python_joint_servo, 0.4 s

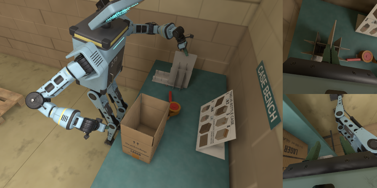R joints -48 44 32 124 88 -74 90, 140 -376 107, 5 58 -82, -100 9 0, 60. L joints 68 59 -47 101 58 -80 33, 558 385 325, 53 1 -85, 0 -100 -1, 2. Torso joints 505. Base. Camera 554 -892 1070, -20 67 -72, 95 32 4
right.servo_j([-0.835, 0.764, 0.557, 2.163, 1.528, -1.285, 1.567])
right.gripper.move(0.060)
left.servo_j([1.182, 1.030, -0.822, 1.771, 1.014, -1.396, 0.578])
left.gripper.move(0.002)
torso.move(0.505)
base.move(0.000, 0.000, 0.000)

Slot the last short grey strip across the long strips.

left.servo_j([1.109, 1.031, -0.837, 1.768, 0.968, -1.320, 0.592])
left.gripper.move(0.000)
